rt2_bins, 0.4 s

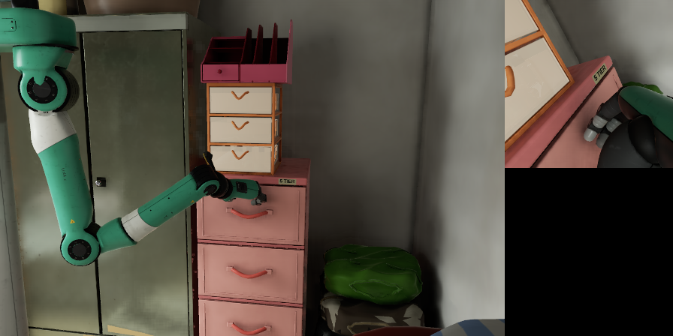R 506 362 1058, -24 81 -53, 96 28 0, 58, tips 21 19 153, 30 96 155, 6 97 154. Camera 761 -959 1404, -16 97 -18, 99 16 0

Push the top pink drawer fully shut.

0 128 134 128 128 128 128 129 128 128 128 128 129 128 128 128 128
